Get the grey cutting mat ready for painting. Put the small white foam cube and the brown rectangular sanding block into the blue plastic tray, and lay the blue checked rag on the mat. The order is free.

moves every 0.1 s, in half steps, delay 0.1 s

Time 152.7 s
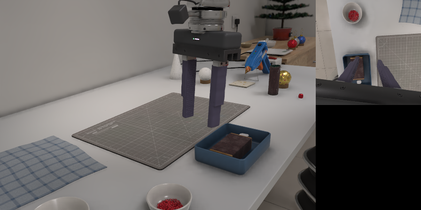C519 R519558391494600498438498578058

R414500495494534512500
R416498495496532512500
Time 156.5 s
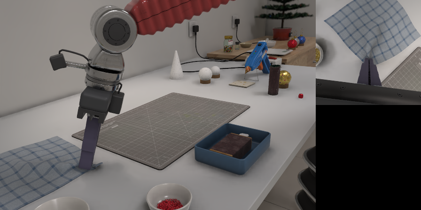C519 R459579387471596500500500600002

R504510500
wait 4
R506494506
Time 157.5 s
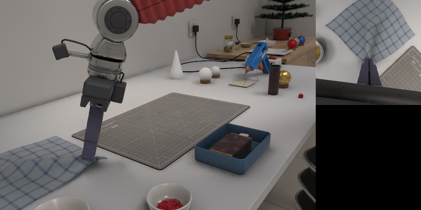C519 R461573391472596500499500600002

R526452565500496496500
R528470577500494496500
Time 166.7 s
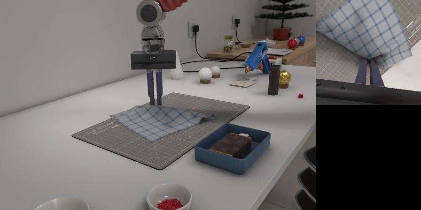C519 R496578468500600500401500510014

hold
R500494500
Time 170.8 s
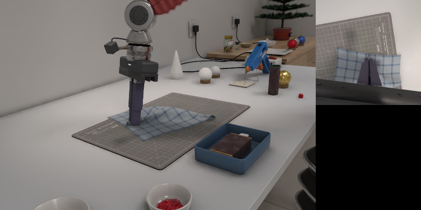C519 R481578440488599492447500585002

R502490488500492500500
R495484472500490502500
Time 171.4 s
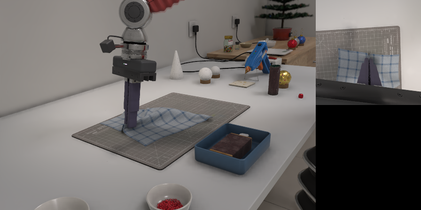C519 R478576430489599490437500578002

R486498442498480504500
R486498444498480502500
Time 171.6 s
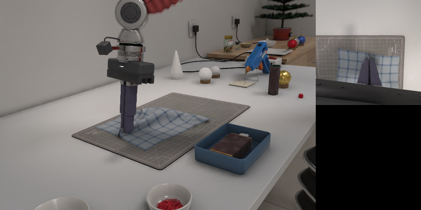C519 R477576425489599489433500574002

R486500446498484502500
R489504458498488502500
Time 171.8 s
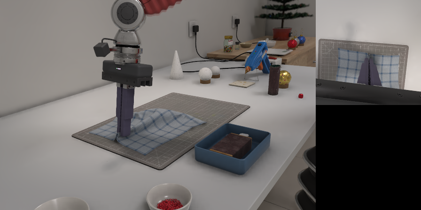C519 R475577418489599488426500568002

R493506470
R497504484500496500500
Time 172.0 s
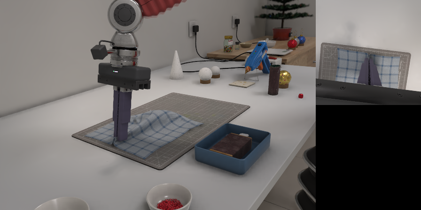C519 R474577414489599487424500565002

hold
hold
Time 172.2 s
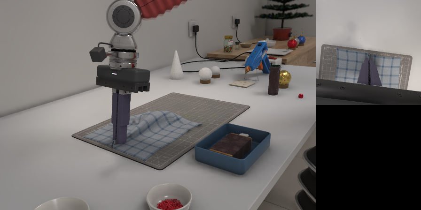C519 R474578412489599487423500564002

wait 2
R500500500
R500504500500500500534
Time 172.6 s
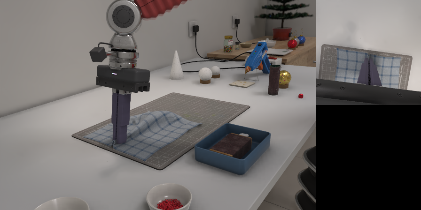C519 R474578412489599487423500564002

hold
hold
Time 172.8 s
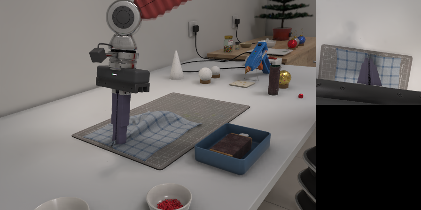C519 R474578412489599487423500564002

hold
hold
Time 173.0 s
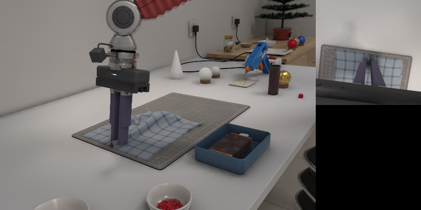C519 R474578412489599487423500564018

hold
hold
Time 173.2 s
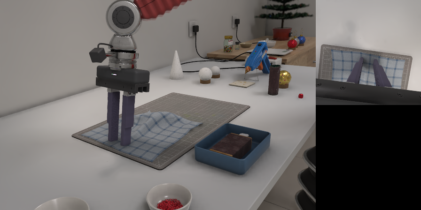C519 R474578412489599487423500564036

hold
R502498500
R502484500
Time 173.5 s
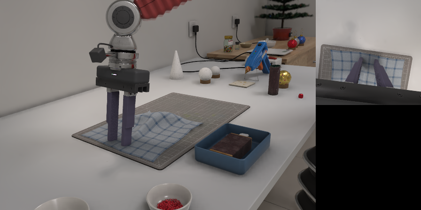C519 R474578412489599487423500564036

R504466500500500500524
R508440502
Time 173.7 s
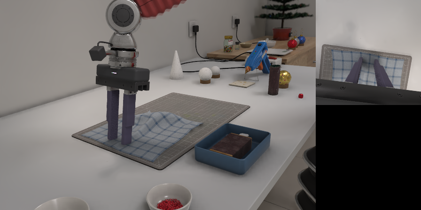C519 R474576412489599487423500564036

R516422503
R532418505
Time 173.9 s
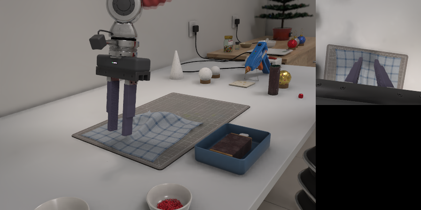C519 R475569412489598487423500564042

R548424506
R560432508
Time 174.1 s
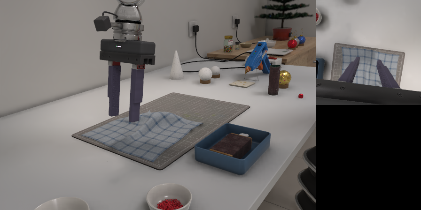C519 R479561413489598487423500564060

R564446508
R554460506
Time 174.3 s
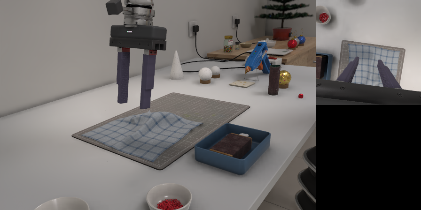C519 R485554414489598487423500564060

R538472505
R522486503
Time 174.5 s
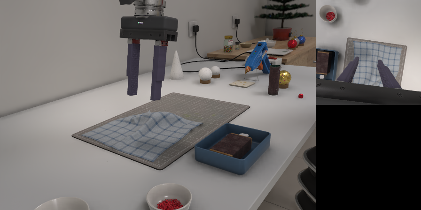C519 R491551414488598487423500564060

hold
hold
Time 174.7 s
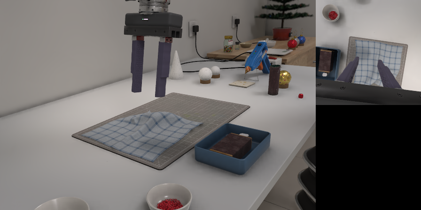C519 R492550415489598487423500564060

hold
hold
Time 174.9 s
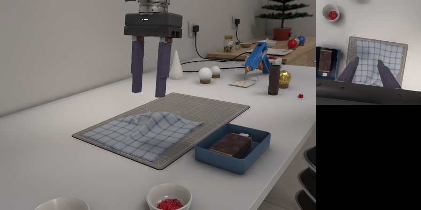C519 R492550415489599487423500564060

hold
hold
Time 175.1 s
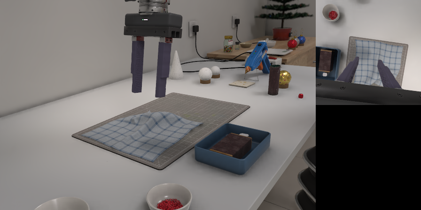C519 R492550415489599487423500564060

hold
hold
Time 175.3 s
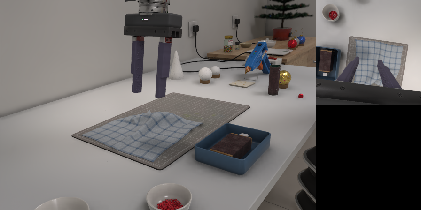C519 R492550415489599487423500564060

hold
hold
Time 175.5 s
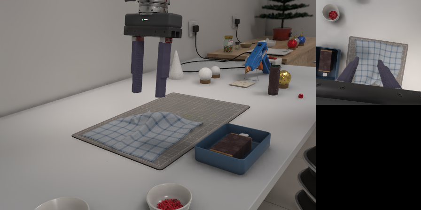C519 R492550415489599487423500564060

done
